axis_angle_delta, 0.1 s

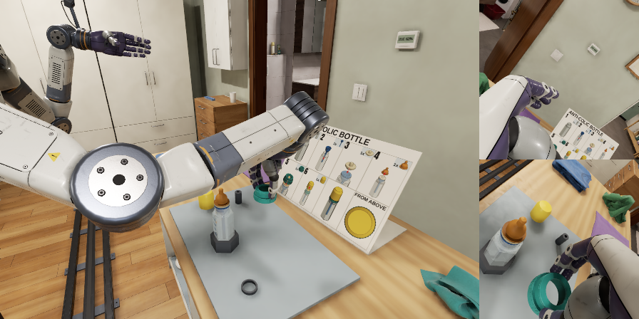R 634 -224 208, 1 -1 -100, -1 100 -1, 41, tips 15 17 125, 24 73 125, 6 74 125, -10 40 59, -21 41 53. L 447 273 544, 53 -82 -22, -84 -54 0, 96, tips 15 12 123, 21 -106 124, 4 -106 125, -13 -107 122, -28 -104 102. Base. Camera 341 -683 525, 41 82 -40, 89 -46 -3

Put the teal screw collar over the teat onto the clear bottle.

right position: -3.0 2.8 2.8; rotation: 0.00 0.04 1.00 26.0; gripper: 2.6; thumb: 0.1 2.0 -0.4; index: -0.1 -1.1 -0.2; middle: 0.0 -1.1 -0.3; ring: 0.0 0.1 -0.2; little: 0.0 0.0 -0.1
left position: 0.0 0.0 0.0
base: 0.0 0.0 0.0
